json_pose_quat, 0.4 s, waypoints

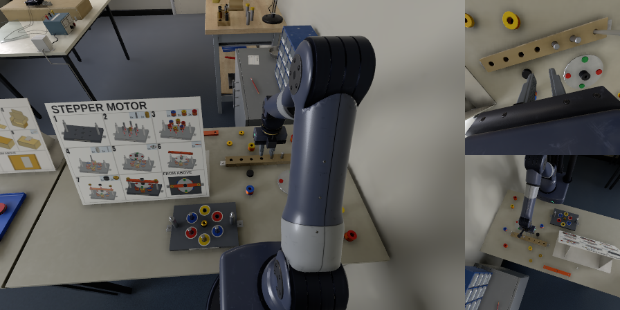R 508 -13 109, -1 0 -100, 1 -100 0, 28. Base. Head -3 53. Camera 15 149 758, 60 -4 -80, -6 -100 0
{"arm": {"position": [0.508, -0.013, 0.109], "rotation": [0.001, -1.000, -0.003, 0.005], "gripper": 0.028}, "base": [0.000, 0.000, 0.000], "head": [-0.061, 0.924]}

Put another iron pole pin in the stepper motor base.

{"arm": {"position": [0.541, -0.051, 0.097], "rotation": [-0.001, -1.000, -0.003, 0.004]}, "head": [-0.059, 0.924]}
